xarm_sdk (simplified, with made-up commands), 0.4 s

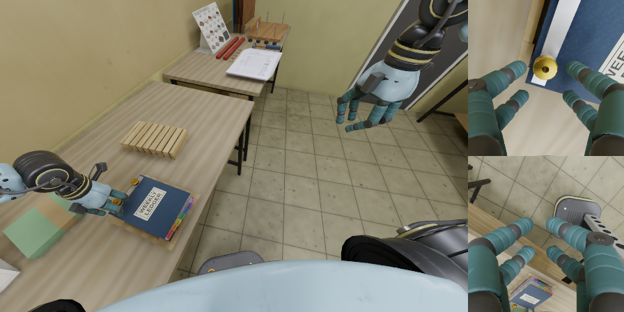R 357 -349 316, 0 0 -100, -99 -17 0, 12, tips 18 -21 131, 19 8 131, -19 8 131, -19 -21 131. L 352 333 79, 0 0 -100, -19 -98 0, 40, tips 19 29 131, 19 -28 131, -19 -28 131, -19 28 131. Base. Camera 125 -13 571, 59 -10 -80, -18 -98 0
right.set_servo_cartesian([357.3, -349.0, 315.6, 179.8, 0.2, -80.4])
right.set_gripper_position(95)
right.move_thumb(18.3, -20.8, 131.3)
right.move_index(18.6, 7.8, 130.8)
right.move_middle(-18.6, 8.0, 131.0)
right.move_ring(-18.6, -21.4, 131.5)
left.set_servo_cartesian([351.8, 332.7, 79.0, 179.9, 0.0, -11.2])
left.set_gripper_position(307)
left.move_thumb(18.7, 28.5, 131.2)
left.move_index(18.6, -28.0, 131.2)
left.move_middle(-18.6, -28.0, 130.9)
left.move_ring(-18.6, 28.0, 130.9)
base.move(0.0, 0.0, 0.0)

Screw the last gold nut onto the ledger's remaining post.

right.set_servo_cartesian([357.4, -349.2, 315.5, 179.9, 0.3, -80.4])
right.set_gripper_position(96)
right.move_index(18.6, 7.7, 130.8)
right.move_middle(-18.6, 7.9, 131.1)
right.move_ring(-18.6, -21.4, 131.4)
left.set_servo_cartesian([358.3, 316.4, 79.0, 180.1, 0.1, 43.3])
left.move_thumb(18.7, 29.3, 130.8)
left.move_index(18.6, -28.8, 131.6)
left.move_middle(-18.6, -28.1, 130.7)
left.move_ring(-18.6, 28.1, 130.7)
